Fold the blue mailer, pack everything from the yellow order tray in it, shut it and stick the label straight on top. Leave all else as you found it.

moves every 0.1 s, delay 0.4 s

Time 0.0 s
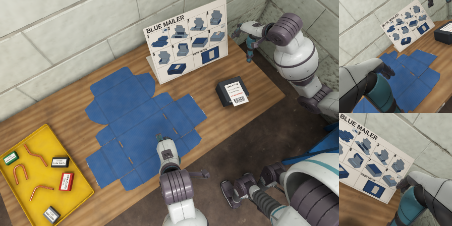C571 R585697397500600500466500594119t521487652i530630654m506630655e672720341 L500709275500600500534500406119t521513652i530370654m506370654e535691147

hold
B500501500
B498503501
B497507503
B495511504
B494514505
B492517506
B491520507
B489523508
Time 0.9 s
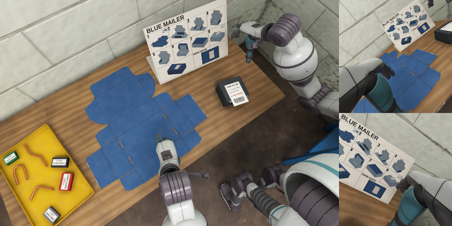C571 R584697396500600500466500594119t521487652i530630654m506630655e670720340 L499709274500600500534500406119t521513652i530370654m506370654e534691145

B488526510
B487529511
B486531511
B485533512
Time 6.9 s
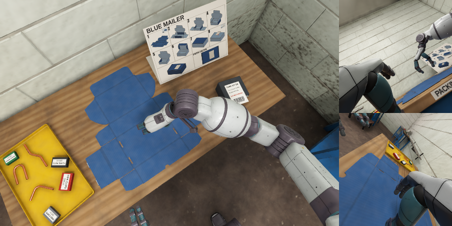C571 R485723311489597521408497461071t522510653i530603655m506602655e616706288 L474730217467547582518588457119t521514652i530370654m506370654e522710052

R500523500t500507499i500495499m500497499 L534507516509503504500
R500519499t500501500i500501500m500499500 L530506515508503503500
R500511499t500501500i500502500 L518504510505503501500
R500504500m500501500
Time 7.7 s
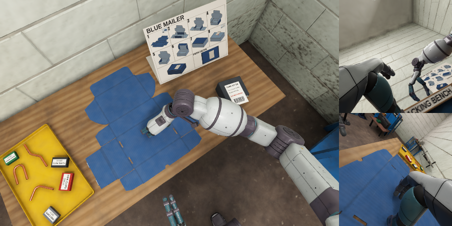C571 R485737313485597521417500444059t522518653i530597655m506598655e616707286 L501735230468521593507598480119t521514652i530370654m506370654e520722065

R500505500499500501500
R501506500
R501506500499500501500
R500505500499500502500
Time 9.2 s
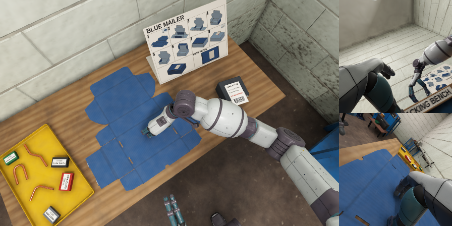C571 R485739313483597520417497445061t520517653i529598654m506598654e617709285 L502735230469521593507598480119t521514652i530370654m506370654e519722065

R511504483
R510504484t505501501
R510504485t506501501
R511504485
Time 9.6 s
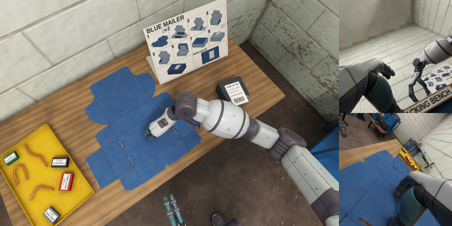C571 R487739309482596520417496445060t519518653i530598654m506598654e621710284 L501735231469521593507598480119t521514652i530370654m506370654e519722065

R512504484t507500500
R512504483
R511505484t508499500i500500501
R511504485
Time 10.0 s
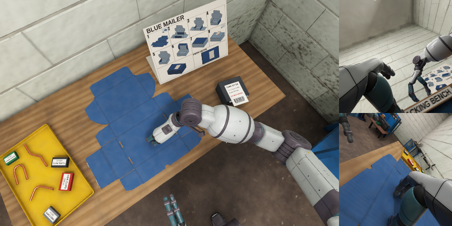C571 R491739303482596520417496445059t519519653i530598654m506598654e625711282 L501735231469521593507598480119t521514652i530370654m506370654e519722065

R511504485
R511505485t507499500
R510505484
R510505483i500500499
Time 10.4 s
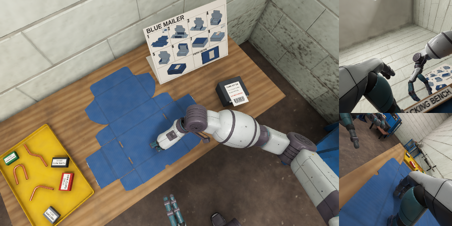C571 R496739296482596520417496445059t520519653i530598655m506598654e632713280 L501735231469521593507598480119t521514652i530370654m506370654e519722065

R511505483t504499501
R512505484
R512504484
R512504484
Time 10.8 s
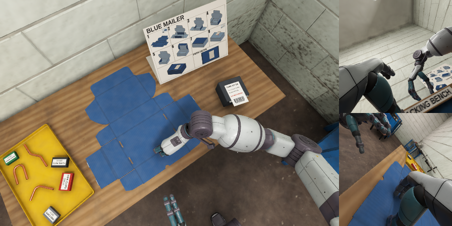C571 R500738290482596520417496445060t522518653i530598655m506598654e637713278 L501735231469521593507598480119t521514652i530370654m506370654e519722065

R510503484
R506503490t507501500
R503504496t507501500
Rt508501500
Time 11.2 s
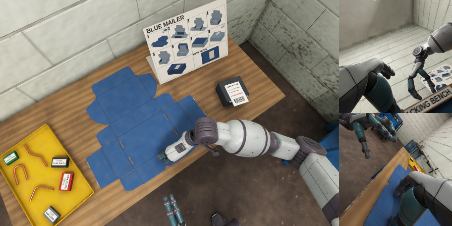C571 R505739283483596520417497444061t520517653i530598654m506598654e642714276 L501735231469521593507598480119t521514652i530370654m506370654e519722065

Rt508501500
hold
Rt508502500 Li499500500m500508500
Li496500500m500539493
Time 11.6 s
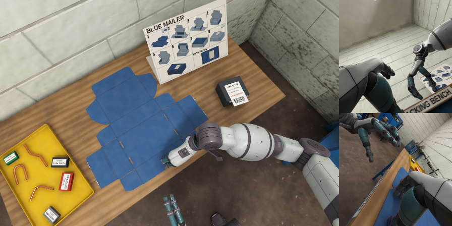C571 R507739280483596520417497444061t520517653i530598654m506598654e643714275 L501734231469521593507598480119t521514652i530370654m506370654e519722065

Li493500499m501567467
Rt508502501 Li493500499m502563446
Ri500499501 Lm502536452
hold
R500504499 Lm501503491
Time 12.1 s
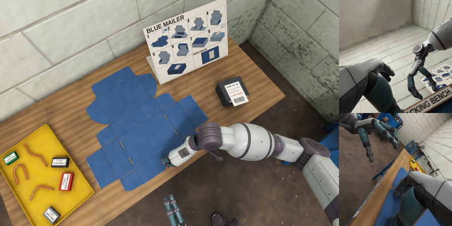C571 R507739280483596520417497444061t521517653i530599654m506598654e643714275 L501735231469521593507598480111t521514652i527371653m506395652e519722065

Ri500500499 Lm501501493
Li500504501
R500501500 L497496504497499499500t500496501
R499497501t507503500 L493489509491497497500t500499500i500504501
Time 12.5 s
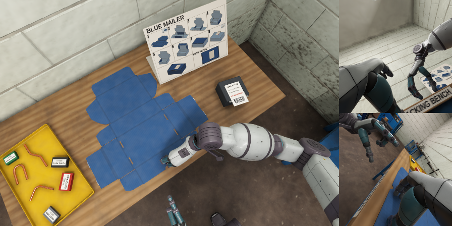C571 R507738280483596520417497444060t522517654i530598655m506598654e643714275 L501735231469521593507598480085t521514652i522371653m508446598e519722065

R497494504 L492485512488496495500t500497501i500505501
R495492508t499501499 L492484513487496494500t500496501
R492495513t495499499 L492485513487496495500t500492501i500507501
R488499518t494498500 L492485512488495495500t500494500
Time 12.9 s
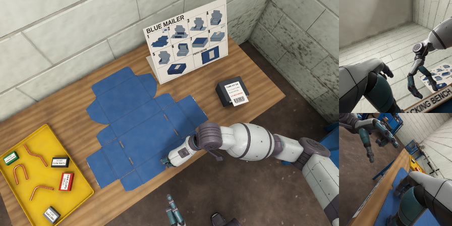C571 R507738280483597520417497444060t525518654i530598654m506598654e643714275 L500734232468524592508597477081t522512652i522374653m509446593e520722065

R489500517t495498500 L494489509491496496500t500496500
R494500509 L497495504495499498500
Lt500495501i500506501m500500499e503500502
Lt500499500i500501500m500499500e496500498
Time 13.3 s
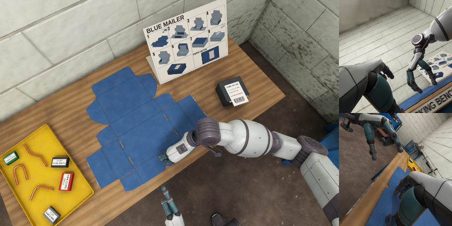C571 R504736284483597519417496445058t525519653i530598654m506598654e641713277 L496728237466543583517590460072t522506654i522381655m509446593e541724070

Lt500498500i500502500e496500498
Lt500493501i500506501m500500498e496500498
Lt499500500i500498500m500500501e495500498
Lm500500501e495500498
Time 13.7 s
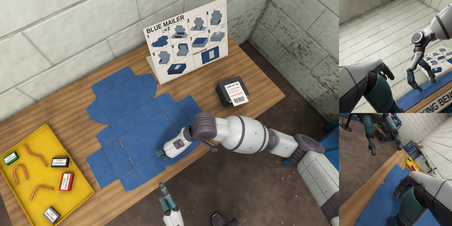C571 R502736288482597519417496445060t521518653i530598654m506598654e637713278 L495726239465550580520587455066t522502654i522385655m509446592e557725077

Lt500503499e494501498
Le492501497
Le491500497
Le489500496
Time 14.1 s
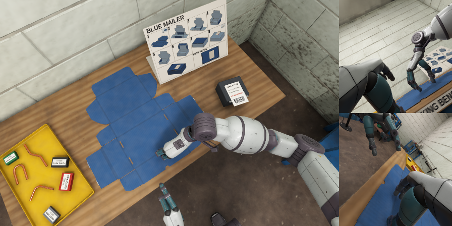C571 R502736288482597519417496445060t521518653i530598654m506598654e638713278 L495726239465550580520587455064t521500654i522385655m509446593e554725076

Le486500495
Le482500494
Le477500493
Le472500492
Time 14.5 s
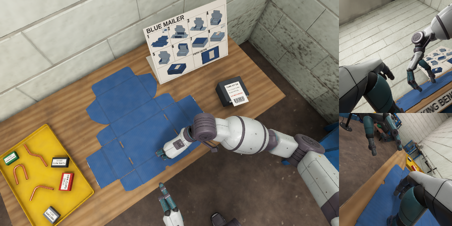C571 R502736288482597519417496445060t521518653i530598654m506598654e637713278 L495726239465549580520587455066t521501653i522383655m509445593e552725075

Le467500492
Le462499493
Le459498494
Le457497495
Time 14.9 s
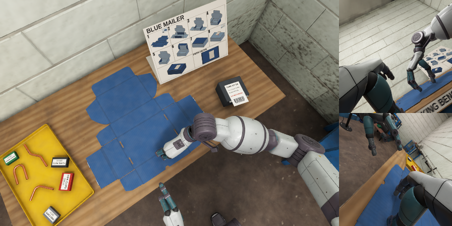C571 R502736288482597519417496445060t521518653i530598654m506598654e638713278 L495726239465550580520587455066t521501653i522383655m509445593e544725072

Le456497497
L500500500e456496499
Le456495501
R498499503 L499498502498499499500t500497500i500501499e462496505
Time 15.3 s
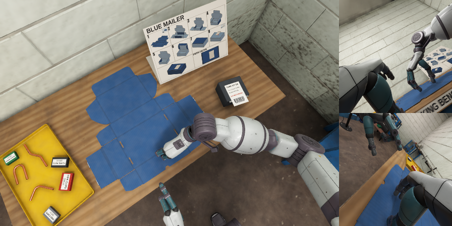C571 R502736288482597519417496445060t521518653i530598654m506598654e637713278 L495726239465550580520587455066t521501653i522383655m509445593e523725069

R493499511 L495493507494497497500t500496500i500503499e475503512
R489499519 L493490511490497496500t500495500i500504500
R486501523 L493496514488497494500t500495500i500506500
R484501524 L492501515488497493500t500495500i500507500
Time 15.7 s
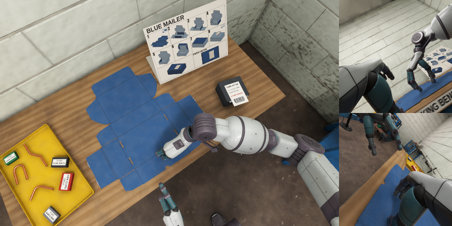C571 R502736288482597519417496445060t521518653i530598654m506598654e637713278 L495726239465550579520587455066t521501653i522383655m509445593e509723069

R484500523 L491504516488496493500t500495500e476512533
R485500523 L491504516487496493500t500495500i500506500
R485500522 L491503516487497493500t500496500i500506496
R485500522 L491503515487497493500t500496499i500506495e483511538
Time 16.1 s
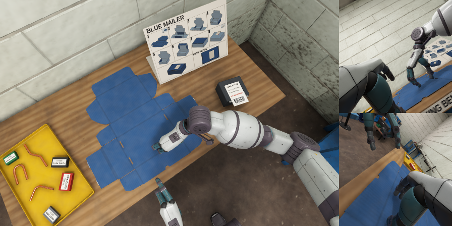C571 R497736296482597519417496445060t521518653i530598654m506598654e633711281 L492724243466563570529578444058t522495653i522389655m509445593e499726076

R485500521 L490503515488496493500t500493493i500505492
R488501519 L491504516488496493500i501504492
R493503512 L491504515488497493500t501493488i501504492
R497505505 L492505513489497493500t501495490i501504492
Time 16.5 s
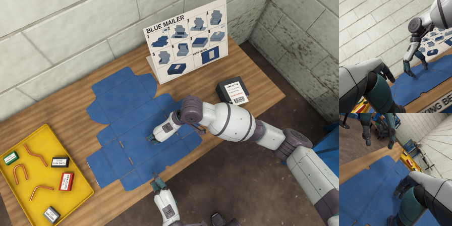C571 R490736306483597519417496445060t521518653i530598654m506598654e625710284 L488727250469578555539563433048t522490653i522398652m509445593e489731091

R498505502 L494508509491498495500t501495490i501504492
R498505501 L496511506494500496500t501495492i501504494e506506515
R498505501 L497511505495500497500i501503497e535515510
R499505501 L497512503496500497500t500499501i500502500m500500499e555519508
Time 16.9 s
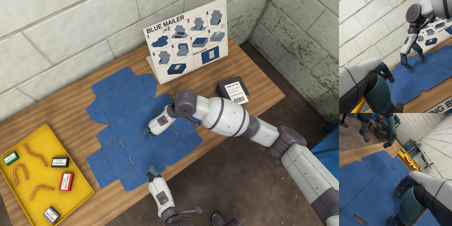C571 R486737312483597519417496445060t521518653i530598654m506598654e618708286 L485729256476589539548546425036t523481643i523404642m509445593e484735108

Rt500501500 L499508502t501493500i501507498m500500496e541512505
L500504500499499500500t500499499i500501500m500501500
L498500500t500498498i500503498m500501500
Lt500502499i500497501m500500502
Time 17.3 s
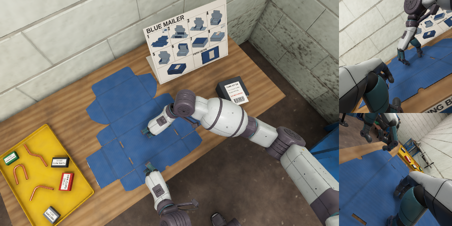C571 R485738313483597519417496445061t521517653i530598654m506598654e617708285 L483734258481593530551535422028t524475634i525408635m509445593e489739116

hold
hold
L500500502
L500500503
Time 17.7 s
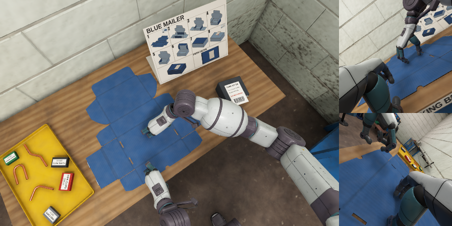C571 R485739313483597520417497445060t522517653i530598654m506598654e617708285 L483735258481594528552534422023t524473634i525412634m509446592e500742117

Rt500501501 L500500502
hold
hold
hold
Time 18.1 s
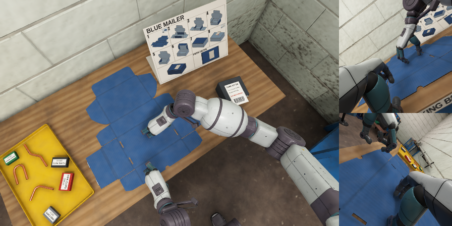C571 R485739313483597520417497445060t521517653i530598654m506598654e617708286 L483735258481594528552534422026t524474634i525410635m509446593e500742118

L498505502498495498500
L496510503496489496500
L495512504495487496500
L496512504495488497500e512504522
Rt500500499 L497510503496491498500
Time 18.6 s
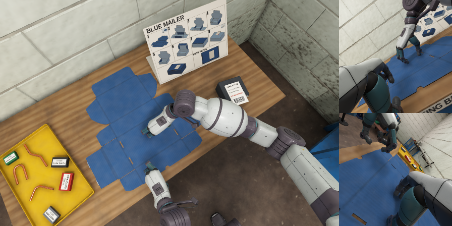C571 R485738313483597520417497445060t522518654i530598654m506598654e617708286 L483735258481594528553534422026t524474634i525410635m509446593e500742118

L498508501
L499506501
Rt499500500 L499505500
L500503501
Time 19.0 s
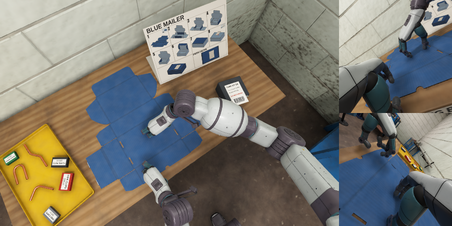C571 R485738313483597520417497445059t522518654i530598654m506598654e617708286 L481741259483597518569525432026t524474634i525410635m509446593e507745127

L500502501
hold
hold
L499502501t500501500
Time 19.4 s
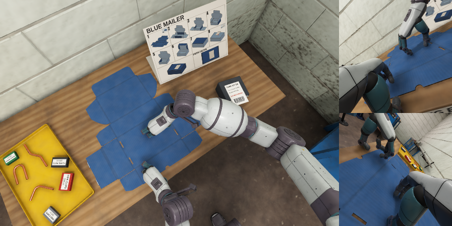C571 R485739313483597520417497445060t521517653i530598654m506598654e617708286 L481743259482597517569525432026t524474634i525410635m509446593e507745127

L499503501t500501499
L499503501
hold
Rt500501500 L500502501500500500500
Rt500501501
L499502501
L499502502t501501501
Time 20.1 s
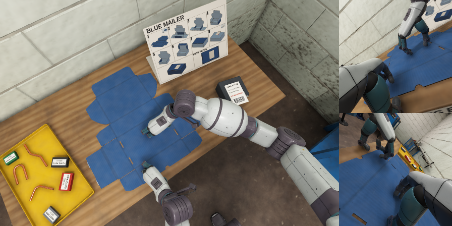C571 R485739313483597520417497445060t521517653i530598654m506598654e617708285 L481743259483597517569524432026t524474633i525410635m509446593e507745127

L498501503
L497501504
L496502504
L497502505
L497502505
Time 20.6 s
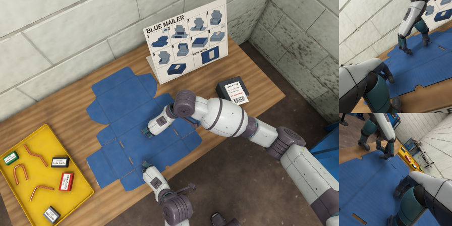C571 R485738313483597520417497445060t521518654i530598654m506598654e617708286 L481743260483597517569524432027t524475633i525410635m509446593e507745127

L497502504
Rt500500499 L497502504
hold
Lt500499500
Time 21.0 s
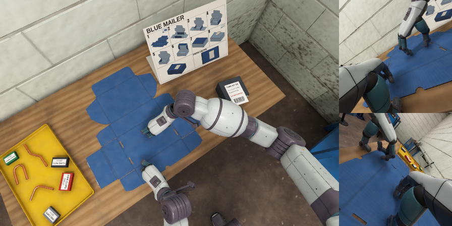C571 R485738313483597520417497445060t521518654i530598654m506598654e617708286 L480743261483597517569524432027t524475633i525410635m509446593e506745129

hold
hold
L499500501t500499500
Rt502501500 L498498502
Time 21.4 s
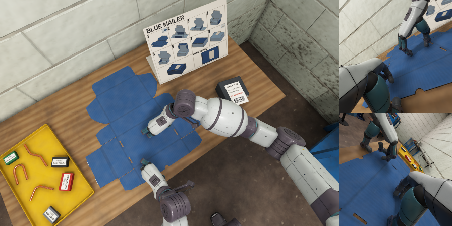C571 R485739313483596520417497445060t520518653i530598654m506598654e617708286 L479743262483597517569524432027t524475633i525410635m509446593e506745130

Rt503501501 L499497502
L500496501
L500495500
L500495501
L499495501
Rt504500500 L499496501
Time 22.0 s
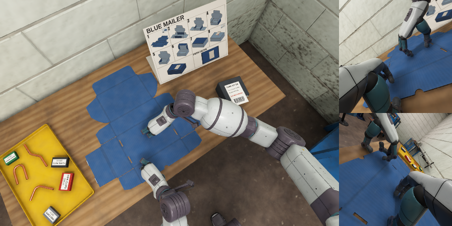C571 R485739313483596520417496445060t520518653i530598654m506598654e617708286 L479742263483597517569524432026t524474634i525410635m509446593e505745131

L499496501
L499495501
L499495501
L499495502
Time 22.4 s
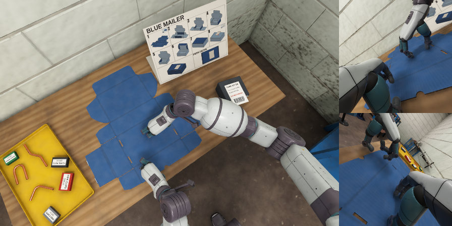C571 R485739313483596520417497445060t520518653i530598654m506598654e617708286 L479740263483597517569524432026t524474633i525410635m509446593e505745132

Rt504500501 L499495502
L499495502
Rt505500501 L498495502
L498496502
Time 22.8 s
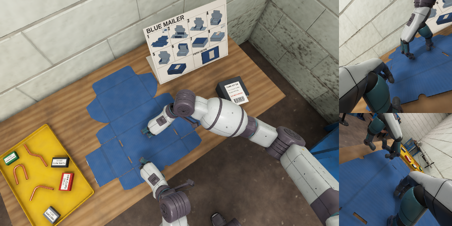C571 R485739313483596520417497445060t521518653i530598654m506598654e617708286 L478738263483597517569524432026t524474633i525410635m509446593e504745133

Rt505500500 L499498502
hold
hold
hold
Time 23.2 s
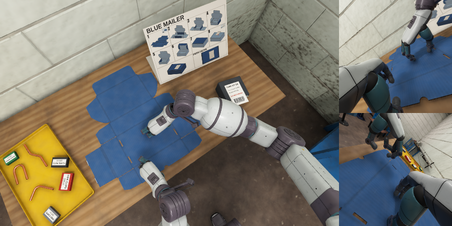C571 R485738313483596520417497445060t521518654i530598654m506598654e617708286 L478735264483597517569524432026t524474633i525410635m509446593e503745136

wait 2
L500501499
hold
L499500500
hold
Rt505500500
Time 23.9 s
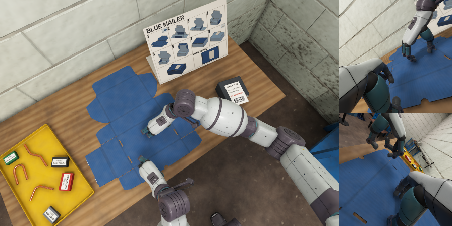C571 R485738313483596520417497444060t521518653i530598654m506598654e617708286 L478735264483597517569524432026t524474633i525410635m509446593e503745136

R501503499
R501498500 L499498500
R502493501 L498496499501499501500
R502488503t501500500 L497495498
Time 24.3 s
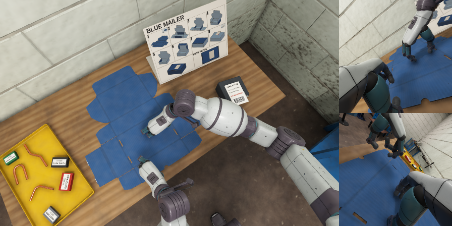C571 R485738313483596520417497444060t521518653i530598654m506598654e617708286 L478735264483597517569524432026t524474633i525410635m509446593e503745136

R504487505t497502500i500499500m500498500 L497495498
R511492513t496503500m500499500 L496495498501500501500
R517498522t497510499i500494500m500497500 L496495498
R520500527t498502500i500497500 L497496498501499501500
R520500527t499503500i500496500m500495500 L497495499
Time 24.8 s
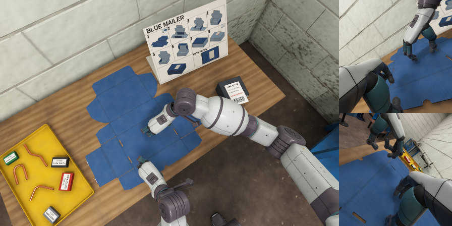C571 R485736314483597519417496445060t525518653i530598654m506598654e617707286 L477734264482597518569525433026t524474633i525410635m509446593e503745136

R519500527t500503500i500496500m500495500 L497496499501500501500
R518500528m500495500 L496495499501500501500
R518499528i500496500m500495500 L497495498
R518498527t500503500i500496500m500495500 L497495499501499501500
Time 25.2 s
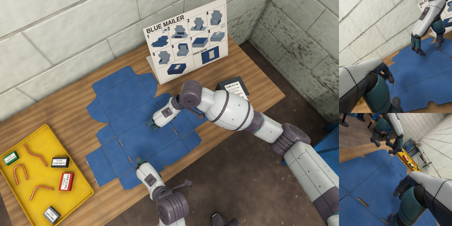C571 R493733323482597519417496445050t522524653i530594654m506595654e623704289 L475731263480596519570527434026t524474633i525410635m509446593e502745135

R519499527t500503500m500495500 L498496499
R520500527t500504500i500496500m500495500 L498496498501500501500
R520500527i500497500m500495500 L497495498
R520500527t500505500i500495500m500495500 L496495498501499501500
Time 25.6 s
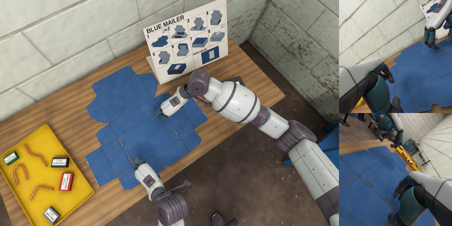C571 R501733335482597519417496445042t522527653i530589654m506589654e626701291 L473729262479596520569529434026t524474633i525410635m509446593e501744135

R519500525t500503500m500495500 L496495499
R517501522t499503500i500497500 L497495499500500501500
R510504517t499503500i500497500 L497495498501500502500
R504507512t500504500i500497500 L496495497e502500498
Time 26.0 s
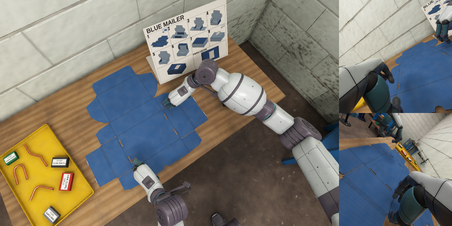C571 R508733346482597519417496445034t522530653i530585654m506583654e628699292 L472727262478595521569531435026t524474633i525410635m509446593e500744135

R502509510t500504500i500497500 L496496498501499501500
R502508509t501505499m500498500 L496496499
R502505506t500500501i500500501m499500500
R501502502t500502500i500499500m500499500 L499499500
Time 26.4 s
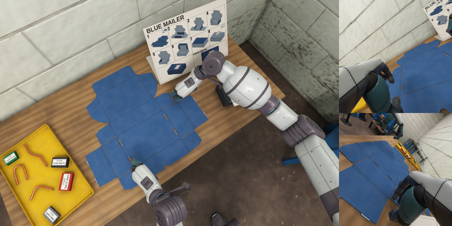C571 R515734356482597519417495445025t521534653i530581654m506578654e629696294 L471725261476594523569533436026t524474633i525410635m509446593e499744134

Rt500509498i500494498m500497499
Rt500501500i500499500m500501500
R500500500t500498500
L499500501500500501500
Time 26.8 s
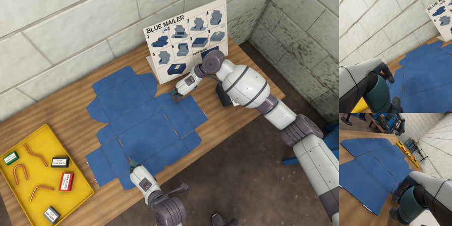C571 R516737359482597519417496445019t522538653i530579654m506577654e628696294 L469723260475594523569534436026t524474633i525410635m509446593e499744134

L497499503501500502500
L494497506502500503500
L491496510503501504500
L487494513503501506500
